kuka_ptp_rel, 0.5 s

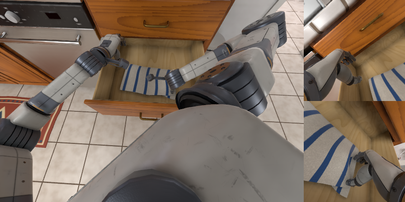R joints 29 83 -81 140 17 -91 123, 235 -334 556, -14 -7 -99, 59 -81 -3, 74, tips 14 3 125, 21 93 126, 4 92 126, -13 93 122, -27 91 108. L joints 68 8 -85 86 26 -34 50, 482 -208 696, 27 -41 -87, -55 68 -48, 55, tips 15 -12 124, 21 -82 126, 4 -81 125, -12 -82 121, -28 -84 109. Torso joints 321. Camera 82 -38 1087, 28 -25 -93, -67 -75 0

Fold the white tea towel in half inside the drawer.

R: PTP_REL {A1 -1.36, A2 -1.14, A3 -1.11, A4 1.74, A5 -2.94, A6 -2.16, A7 1.58}
R: GRIP(96.0)
R: SET_thumb({thumb_x 0.1, thumb_y -0.4, thumb_z -0.4})
R: SET_index({index_x -0.1, index_y 2.8, index_z -1.2})
R: SET_little({little_x 0.0, little_y 3.4, little_z -1.4})
